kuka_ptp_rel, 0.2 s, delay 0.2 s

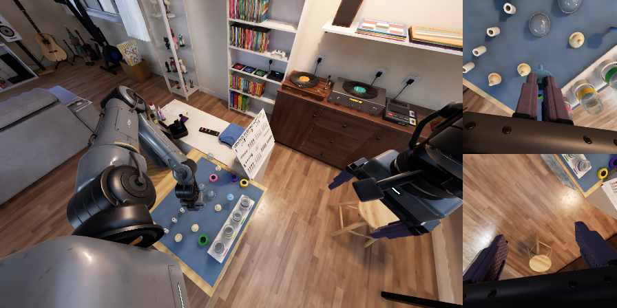R joints 150 -7 -130 86 -44 63 -172, 461 47 1424, 0 0 -100, 0 100 0, 94. L joints 27 90 -89 137 -38 -40 3, 134 352 969, 0 0 -100, 92 -40 0, 12. Torso joints 774. Base. Camera 191 66 1737, 25 53 -81, 91 -42 0

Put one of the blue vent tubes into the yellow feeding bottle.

R: PTP_REL {A1 -0.03, A2 0.02, A3 0.03, A4 0.06, A5 -0.01, A6 -0.06, A7 0.02}
L: PTP_REL {A1 6.14, A2 -10.25, A3 0.39, A4 -0.88, A5 -13.45, A6 0.41, A7 14.69}
L: GRIP(7.0)
